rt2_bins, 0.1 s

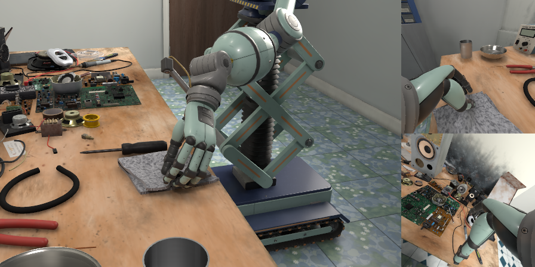R 506 31 278, 0 0 -100, 100 0 0, 96, tips 15 -12 123, 21 106 124, 4 106 125, -13 107 122. L 570 810 33, 50 2 -86, 3 -100 -1, 21, tips 15 -28 125, 21 -63 126, 4 -66 126, -14 -65 122. Camera 721 1451 404, -28 -87 -41, -95 30 2

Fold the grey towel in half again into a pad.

0 128 128 128 128 128 128 0 128 128 128 128 128 128 128 128 128 128 128 128 128 129 128 128 128 128 144 128 128 128 128 128 128 128 128 128 128 128 128
